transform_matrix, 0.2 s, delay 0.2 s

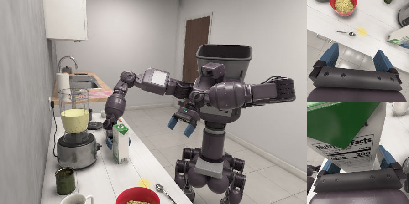R 653 -448 889, 60 75 -27, 78 -62 0, 94. L 677 -122 1042, 58 -33 -75, -50 -87 0, 94. Camera 1530 79 1398, -90 -35 -26, -37 93 4
right matrix: 0.165 0.782 0.601 0.653 0.211 -0.623 0.753 -0.448 0.963 0.003 -0.268 0.889; gripper: 0.094
left matrix: 0.646 -0.498 0.578 0.677 -0.375 -0.867 -0.328 -0.122 0.665 -0.005 -0.747 1.042; gripper: 0.094

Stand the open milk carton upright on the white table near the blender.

right matrix: 0.164 0.782 0.602 0.648 0.212 -0.624 0.752 -0.454 0.963 0.004 -0.269 0.894
left matrix: 0.646 -0.498 0.579 0.676 -0.375 -0.867 -0.328 -0.122 0.665 -0.005 -0.747 1.043
